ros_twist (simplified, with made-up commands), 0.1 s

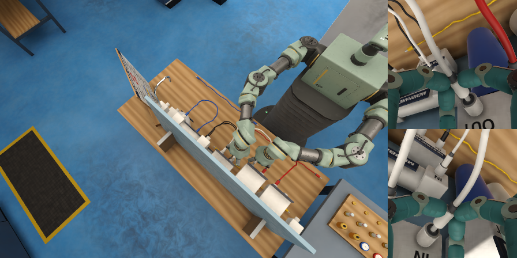R 670 -117 335, 7 10 -99, -8 99 10, 7, tips 0 -15 132, 7 7 132, -5 9 131. L 611 -35 307, 11 -10 -99, -1 99 -10, 8, tips 0 15 133, 8 -6 132, -4 -9 131. Base. Camera 919 -105 1301, -20 -26 -94, -69 72 -5

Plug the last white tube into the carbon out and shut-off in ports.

right_twist: {linear: {x: 0.030, y: -0.002, z: 0.003}, angular: {x: 0.00, y: 0.00, z: 0.00}}
right_gripper: {position: 0.000}
right_thumb: {thumb_x: 0.000, thumb_y: 0.000, thumb_z: 0.000}
right_index: {index_x: 0.000, index_y: 0.000, index_z: 0.000}
right_middle: {middle_x: 0.000, middle_y: 0.000, middle_z: 0.000}
left_twist: {linear: {x: 0.029, y: 0.003, z: -0.002}, angular: {x: 0.00, y: 0.00, z: 0.00}}
left_gripper: {position: 0.000}
left_thumb: {thumb_x: 0.000, thumb_y: 0.000, thumb_z: 0.000}
left_index: {index_x: 0.000, index_y: 0.000, index_z: 0.000}
left_middle: {middle_x: 0.000, middle_y: 0.000, middle_z: 0.000}
cmd_vel: {linear: {x: 0.000, y: 0.000}, angular: {z: 0.00}}
